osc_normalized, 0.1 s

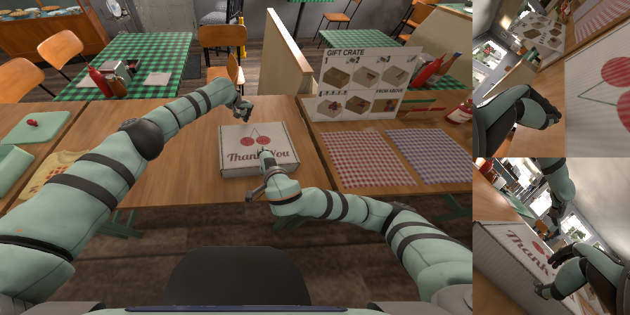R 439 -86 86, 45 3 -89, 89 7 45, 42, tips 13 14 104, 17 68 105, 3 69 105. L 664 -41 79, 2 -3 -100, -64 77 -4, 0, tips 10 -38 103, 18 -38 104, 3 -42 106. Base. Head 0 47. Camera 145 -1 543, 57 0 -82, 0 -100 0

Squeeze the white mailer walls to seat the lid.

[-0.005, -0.025, 0.057, 0.001, 0.033, 0.008, -0.13, 0.000, 0.000, 0.000, 0.000, 0.000, 0.000, 0.000, 0.000, 0.000, -0.025, 0.024, 0.059, 0.000, 0.000, 0.000, 1.00, 0.002, 0.010, 0.007, 0.003, -0.016, 0.008, -0.001, -0.008, 0.004, 0.000, 0.000, 0.000, 0.000, 0.000]
